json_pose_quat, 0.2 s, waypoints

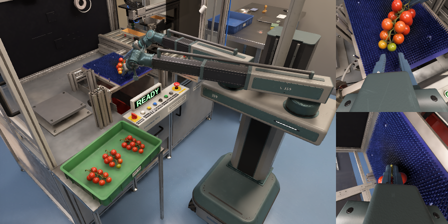R 145 -886 244, 44 -64 -63, -43 47 -77, 4. L 262 -757 225, -24 -66 -71, -94 34 0, 30. Camera 1085 240 935, -61 -49 -62, -63 77 0
{"right": {"position": [0.145, -0.886, 0.244], "rotation": [0.110, -0.306, 0.849, -0.416], "gripper": 0.004}, "left": {"position": [0.262, -0.757, 0.225], "rotation": [0.312, 0.529, -0.758, 0.220], "gripper": 0.030}}

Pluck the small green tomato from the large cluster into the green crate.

{"right": {"position": [0.145, -0.885, 0.244], "rotation": [0.110, -0.305, 0.849, -0.416], "gripper": 0.006}, "left": {"position": [0.258, -0.764, 0.223], "rotation": [0.308, 0.530, -0.760, 0.216]}}
